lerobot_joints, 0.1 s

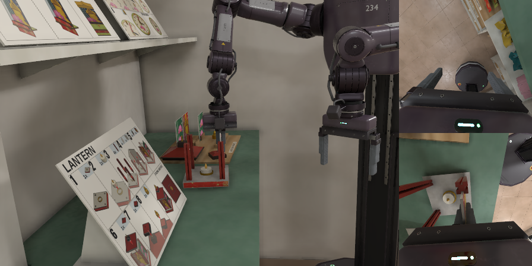R joints -64 136 28 101 -45 10 98, 465 -314 112, 0 0 -100, -68 73 0, 2. L joints 83 33 -92 89 -84 -6 145, 503 144 160, 0 0 -100, 0 -100 0, 110. Torso joints 829. Base. Camera 1336 541 479, -65 -72 -25, -73 68 -7
{"right_j1.pos": -64.2, "right_j2.pos": 136.1, "right_j3.pos": 28.5, "right_j4.pos": 100.9, "right_j5.pos": -44.7, "right_j6.pos": 10.4, "right_j7.pos": 98.3, "right_grip.pos": 2, "left_j1.pos": 82.8, "left_j2.pos": 33.3, "left_j3.pos": -91.7, "left_j4.pos": 88.9, "left_j5.pos": -84.0, "left_j6.pos": -6.0, "left_j7.pos": 145.4, "left_grip.pos": 100, "t1.pos": 829.5, "forward.pos": 0.0, "left.pos": 0.0, "turn_left.pos": 0.0}

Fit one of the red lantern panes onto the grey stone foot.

{"right_j1.pos": -65.9, "right_j2.pos": 138.5, "right_j3.pos": 26.2, "right_j4.pos": 99.5, "right_j5.pos": -40.8, "right_j6.pos": 10.4, "right_j7.pos": 99.5, "right_grip.pos": 0, "left_j1.pos": 82.8, "left_j2.pos": 33.4, "left_j3.pos": -91.7, "left_j4.pos": 89.0, "left_j5.pos": -84.1, "left_j6.pos": -6.0, "left_j7.pos": 145.4, "left_grip.pos": 100, "t1.pos": 829.2, "forward.pos": 0.1, "left.pos": 0.1, "turn_left.pos": 0.0}
